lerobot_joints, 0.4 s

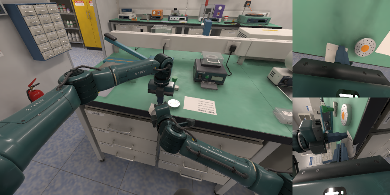R joints 49 14 -76 107 -13 -70 -33, 520 73 893, 90 32 -31, -21 -30 -93, 2. L joints 83 13 -84 59 -98 90 45, 579 78 863, 1 -1 -100, 0 -100 1, 0. Torso joints 327. Head 15 38. Camera 111 22 1267, 76 20 -62, 26 -97 0
{"right_j1.pos": 49.3, "right_j2.pos": 14.2, "right_j3.pos": -76.2, "right_j4.pos": 106.6, "right_j5.pos": -13.1, "right_j6.pos": -69.7, "right_j7.pos": -32.8, "right_grip.pos": 1, "left_j1.pos": 83.5, "left_j2.pos": 13.3, "left_j3.pos": -83.8, "left_j4.pos": 59.2, "left_j5.pos": -97.5, "left_j6.pos": 90.1, "left_j7.pos": 45.3, "left_grip.pos": 0, "t1.pos": 326.6, "pan.pos": 15.0, "tilt.pos": 38.0}

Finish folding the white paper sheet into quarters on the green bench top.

{"right_j1.pos": 48.0, "right_j2.pos": 12.3, "right_j3.pos": -76.4, "right_j4.pos": 106.2, "right_j5.pos": -16.7, "right_j6.pos": -73.0, "right_j7.pos": -30.1, "right_grip.pos": 0, "left_j1.pos": 82.6, "left_j2.pos": 13.0, "left_j3.pos": -84.1, "left_j4.pos": 58.5, "left_j5.pos": -97.7, "left_j6.pos": 89.3, "left_j7.pos": 44.9, "left_grip.pos": 0, "t1.pos": 325.9, "pan.pos": 15.0, "tilt.pos": 38.0}
